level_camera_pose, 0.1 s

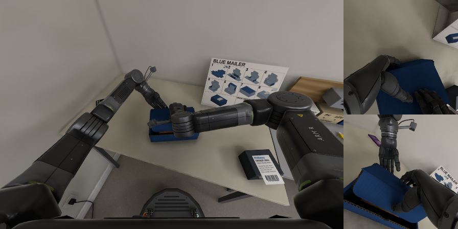R 9 472 374, -2 96 27, -7 -27 96, 73, tips 15 2 124, 21 90 126, 4 91 125, -12 91 122, -28 93 108. L -36 494 470, 70 43 -57, 0 -80 -60, 96, tips 15 12 123, 21 -106 124, 4 -106 125, -13 -107 121, -28 -104 102. Base. Head 0 49. Camera 1409, 0 77 64, 100 0 0
R502618343498596527493473596073t500500500i500500500m500500500r500500500l500500500 L491623368570543443500420440096t500500500i500500500m500500500r500500500l500500500 B500500500 E500500

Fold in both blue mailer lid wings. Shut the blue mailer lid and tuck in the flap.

R502622343498596527493473596058t502505500l501500499 L491623367570543443500420440096r499505501
